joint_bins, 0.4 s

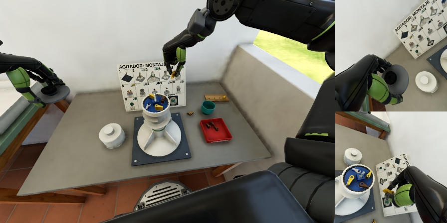R joints 127 50 -102 108 110 -63 12, 452 -135 361, 0 0 -100, 70 72 0, 0, tips 16 37 125, 16 57 126, 7 44 70, -10 40 63, -21 40 56. L joints 119 67 -87 117 90 -83 42, 435 257 360, 0 0 -100, -98 17 0, 80, tips 15 -3 125, 20 -99 126, 4 -97 125, -12 -94 121, -28 -95 107. Torso joints 329. Camera 96 -19 581, 62 -16 -77, -25 -97 0

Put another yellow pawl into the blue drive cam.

124 93 136 142 127 147 144 0 128 128 128 128 128 128 128 128 128 128 128 128 128 128 128 128 128 128 128 128 128 128 173 128 128 128 128 128 128 128 128 128 128 128 128 128 128 128 128
